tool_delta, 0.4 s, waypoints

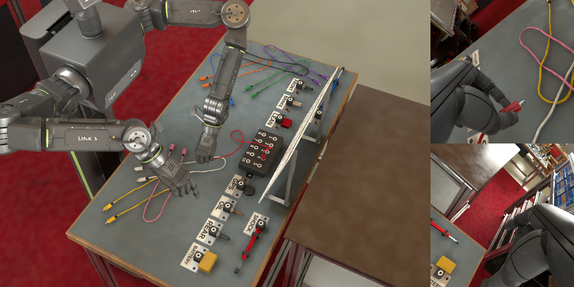R -118 1004 659, 0 100 0, 89 0 -47, 61, tips 13 -11 103, 13 89 104, 5 37 63, -9 34 56, -18 32 50. L -84 1288 963, -6 100 3, 33 -1 95, 2, tips 15 -28 104, 13 -49 106, 6 -37 57, -9 -35 50, -18 -34 46. Base. Camera 1381, -2 78 63, 100 3 0

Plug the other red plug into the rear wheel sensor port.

R501500500500500500499t500500500i501500500m500499500r500500500l500500501 L478450490502465515498t499493498i501505498m500500500r500500500l500500500 B500500500
